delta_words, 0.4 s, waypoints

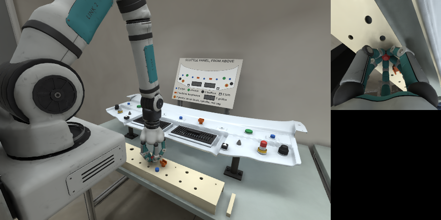R -50 422 587, 0 100 0, 84 0 -54, 16, tips 0 -16 146, 16 -5 146, 9 14 146, -10 13 146, -15 -5 146. Base. Camera 485, 0 33 95, 100 -1 0

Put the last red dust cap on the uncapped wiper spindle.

R left 1 up 19 away 1 close 16t500512493i481506488m489484488r511485489l519506488
